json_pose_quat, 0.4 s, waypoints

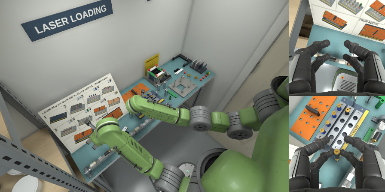R 584 35 85, 36 -44 -82, -80 -59 -3, 30, tips 19 -23 146, 18 23 147, -18 14 148, -18 -15 148. L 532 359 166, 48 14 -87, 28 -96 1, 30, tips 18 23 147, 18 -23 147, -18 -23 147, -18 23 147. Base. Camera 151 381 874, 48 -40 -78, -64 -77 0
{"right": {"position": [0.584, 0.035, 0.085], "rotation": [0.119, 0.850, -0.435, 0.273], "gripper": 0.030, "thumb": [0.019, -0.023, 0.146], "index": [0.018, 0.023, 0.147], "middle": [-0.018, 0.014, 0.148], "ring": [-0.018, -0.015, 0.148]}, "left": {"position": [0.532, 0.359, 0.166], "rotation": [0.034, -0.956, -0.139, -0.256], "gripper": 0.030, "thumb": [0.018, 0.023, 0.147], "index": [0.018, -0.023, 0.147], "middle": [-0.018, -0.023, 0.147], "ring": [-0.018, 0.023, 0.147]}, "base": [0.000, 0.000, 0.000]}

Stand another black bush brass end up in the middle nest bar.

{"right": {"position": [0.621, -0.038, 0.083], "rotation": [0.184, 0.813, -0.313, 0.455], "middle": [-0.018, 0.008, 0.146], "ring": [-0.018, -0.009, 0.146]}, "left": {"rotation": [0.035, -0.956, -0.139, -0.256]}}
